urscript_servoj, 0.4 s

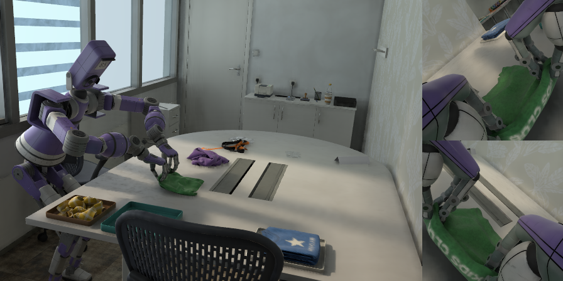R joints 106 39 -92 105 32 -50 63, 587 -39 57, 18 9 -98, 89 40 20, 4, tips 16 34 125, 21 53 126, 4 53 125, -13 48 122. L joints 115 45 -103 107 32 -43 67, 586 84 57, 18 -8 -98, -90 39 -20, 3, tips 16 -32 126, 27 -48 125, 4 -53 126, -12 -47 122. Torso joints 331. Base. Camera 1371 -1860 782, -27 93 -26, 95 30 6
servoj([1.8560, 0.6724, -1.6142, 1.8365, 0.5529, -0.8812, 1.0957]) # right
rq_move(245) # right
set_thumb([0.016, 0.034, 0.125]) # right
set_index([0.021, 0.053, 0.126]) # right
set_middle([0.004, 0.053, 0.125]) # right
set_ring([-0.013, 0.048, 0.122]) # right
servoj([2.0008, 0.7787, -1.8019, 1.8715, 0.5672, -0.7571, 1.1729]) # left
rq_move(247) # left
set_thumb([0.016, -0.032, 0.126]) # left
set_index([0.027, -0.048, 0.125]) # left
set_middle([0.004, -0.053, 0.126]) # left
set_ring([-0.012, -0.047, 0.122]) # left
set_torso([0.331])
set_base([0.000, 0.000, 0.0000])

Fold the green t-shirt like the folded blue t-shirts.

servoj([1.9010, 0.6769, -1.6059, 1.8531, 0.6374, -0.9200, 1.0551]) # right
rq_move(255) # right
set_thumb([0.018, 0.059, 0.115]) # right
set_index([0.020, 0.038, 0.119]) # right
set_middle([0.004, 0.047, 0.121]) # right
servoj([2.0522, 0.7812, -1.8030, 1.8912, 0.6577, -0.7893, 1.1268]) # left
rq_move(255) # left
set_thumb([0.018, -0.062, 0.115]) # left
set_index([0.019, -0.035, 0.119]) # left
set_middle([0.004, -0.044, 0.122]) # left
set_ring([-0.012, -0.047, 0.121]) # left
